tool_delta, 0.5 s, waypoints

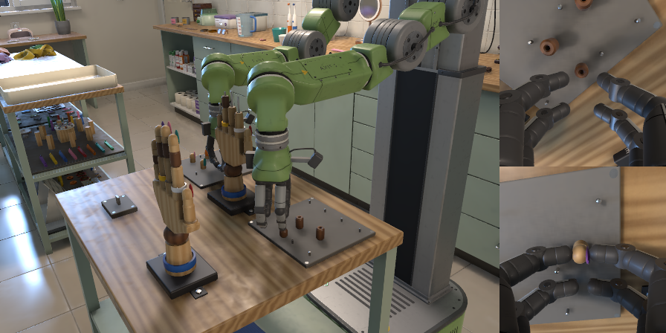R -86 471 1062, 0 100 1, 47 0 -88, 13, tips 18 -16 130, 18 14 130, -18 12 130, -18 -12 130. L 28 437 742, 0 100 0, -20 0 -98, 27, tips 18 21 147, 18 -21 146, -18 -21 146, -18 20 146. Base. Camera 1269, -2 40 91, 100 5 0

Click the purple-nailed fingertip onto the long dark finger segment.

R499502478499499500487t501504499i500495498m500496499r500503499 L500500500501500500500t500500500i500500500m500501500r500500500 B500500499
